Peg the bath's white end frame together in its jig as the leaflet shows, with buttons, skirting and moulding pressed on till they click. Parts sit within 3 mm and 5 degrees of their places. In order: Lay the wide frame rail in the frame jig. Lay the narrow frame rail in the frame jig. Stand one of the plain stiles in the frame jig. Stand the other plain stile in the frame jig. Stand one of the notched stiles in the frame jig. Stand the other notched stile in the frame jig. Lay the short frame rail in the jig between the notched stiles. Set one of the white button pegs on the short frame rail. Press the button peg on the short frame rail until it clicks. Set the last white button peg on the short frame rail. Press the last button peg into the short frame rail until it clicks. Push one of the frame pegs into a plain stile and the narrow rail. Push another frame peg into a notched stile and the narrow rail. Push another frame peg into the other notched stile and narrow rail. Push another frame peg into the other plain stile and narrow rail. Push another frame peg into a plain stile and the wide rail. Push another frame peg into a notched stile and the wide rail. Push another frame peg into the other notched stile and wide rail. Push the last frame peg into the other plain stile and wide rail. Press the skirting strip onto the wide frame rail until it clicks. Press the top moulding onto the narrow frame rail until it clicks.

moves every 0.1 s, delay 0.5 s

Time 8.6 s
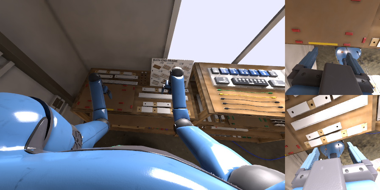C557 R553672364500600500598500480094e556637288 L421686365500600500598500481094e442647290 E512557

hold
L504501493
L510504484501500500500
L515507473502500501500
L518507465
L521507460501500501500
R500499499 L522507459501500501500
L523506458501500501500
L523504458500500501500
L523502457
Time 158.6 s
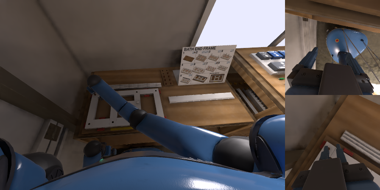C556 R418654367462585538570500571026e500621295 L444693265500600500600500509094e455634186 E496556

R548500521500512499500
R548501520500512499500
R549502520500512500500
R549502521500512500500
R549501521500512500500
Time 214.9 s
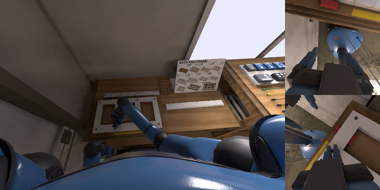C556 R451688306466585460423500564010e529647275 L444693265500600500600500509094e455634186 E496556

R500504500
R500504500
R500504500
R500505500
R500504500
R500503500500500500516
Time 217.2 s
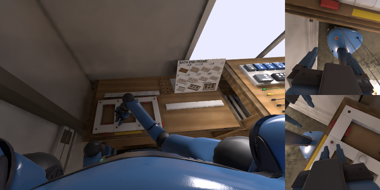C556 R461683316459585466436500577026e536649275 L445693265500600500600500509094e455634185 E496556

R537503531501519500500
R537501530501519499500
R536500529500518499500
R535500528500518500500
R536500530500518500500
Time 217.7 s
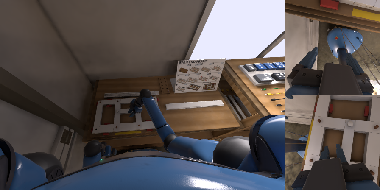C556 R481685333450584481466500594026e545651273 L444693265500600500600500509094e455634185 E496556

R537500532500518500500
R537500532500519499500
R536500531501519499500
R536500530501518500500
R537500529500518500500
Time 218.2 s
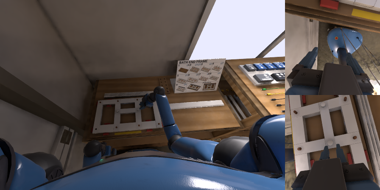C556 R501685350446584500501500600026e550651274 L444693265500600500600500509094e455634185 E496556

R538500530500519499500
R538500530500519499500
R538500529500518500500
R539500528501518500500
R538501528501519499500
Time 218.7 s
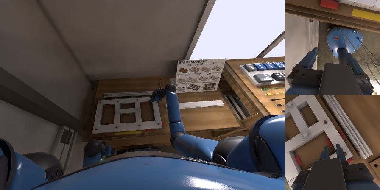C556 R521686367450584518535500594026e554650278 L444693265500600500600500509094e455634185 E496556

R537502529500519499500
R535504528500518500500
R533505526500518500500
R526507520500516499500
R518509513501514499500
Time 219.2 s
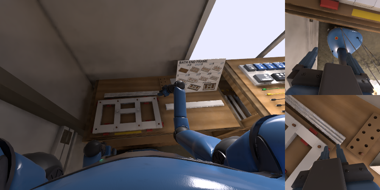C556 R543686383459585535565500576026e559647285 L444693265500600500600500509094e455634185 E496556

R508506506501508500500
R502502501500503500500
hold
hold
R500506499
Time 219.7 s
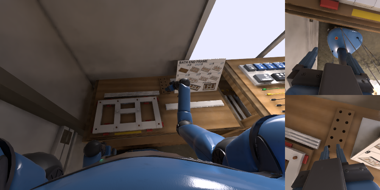C556 R560689397473585545586500551026e562644291 L444693265500600500600500509094e455634185 E496556

R501512499500499499500
R501513499
R500510500500500500474
R500506500
R500502500
